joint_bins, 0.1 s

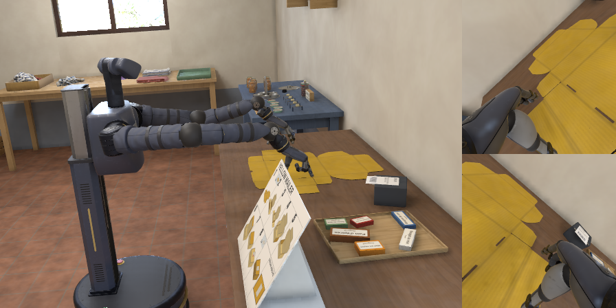R joints 98 26 -109 49 90 -49 27, 773 -252 838, 0 1 -100, 100 0 0, 72, tips 15 -12 123, 15 105 124, 6 44 75, -10 40 66, -21 39 59. L joints 75 17 -43 44 46 -69 5, 780 215 841, 1 -2 -100, -99 17 -1, 96, tips 15 12 123, 21 -106 124, 4 -107 126, -13 -107 122, -28 -104 102. Torso joints 530. Base. Camera 444 -2010 1517, 4 95 -31, 100 -6 -6

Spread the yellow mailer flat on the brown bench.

119 116 135 99 136 127 107 190 128 128 128 128 128 128 128 128 128 128 128 128 128 128 128 131 122 127 112 124 135 131 255 128 128 128 128 128 128 128 128 128 128 128 128 128 128 128 128 128 128 128
